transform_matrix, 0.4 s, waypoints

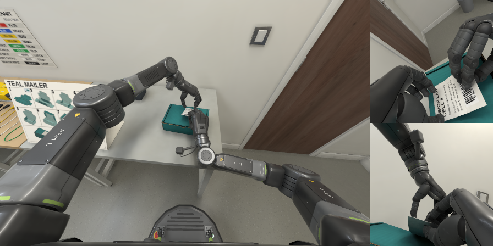R 523 -22 957, 87 29 -40, 45 -15 88, 0, tips 15 40 123, 20 51 125, 4 52 123, -12 50 121, -27 51 109. L 599 -23 956, 0 0 -100, -1 100 0, 40, tips 15 -20 124, 21 -74 125, 4 -74 125, -12 -75 122, -27 -77 110. Base. Camera 93 0 1383, 67 1 -75, 1 -100 0
right matrix: -0.201 0.451 0.870 0.523 0.945 -0.145 0.293 -0.022 0.259 0.881 -0.397 0.957; gripper: 0.000; thumb: 0.015 0.040 0.123; index: 0.020 0.051 0.125; middle: 0.004 0.052 0.123; ring: -0.012 0.050 0.121; little: -0.027 0.051 0.109
left matrix: -1.000 -0.006 0.001 0.599 -0.006 1.000 0.004 -0.023 -0.001 0.004 -1.000 0.956; gripper: 0.040; thumb: 0.015 -0.020 0.124; index: 0.021 -0.074 0.125; middle: 0.004 -0.074 0.125; ring: -0.012 -0.075 0.122; little: -0.027 -0.077 0.110
base: 0.000 0.000 0.000

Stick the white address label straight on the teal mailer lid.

right matrix: -0.201 0.451 0.870 0.523 0.945 -0.145 0.293 -0.021 0.258 0.881 -0.397 0.953; thumb: 0.017 0.046 0.121; index: 0.020 0.045 0.123; middle: 0.004 0.049 0.122
left matrix: -1.000 0.003 0.003 0.597 0.003 1.000 0.001 -0.032 -0.003 0.001 -1.000 0.938; thumb: 0.015 -0.019 0.124; middle: 0.004 -0.075 0.125; ring: -0.013 -0.075 0.122
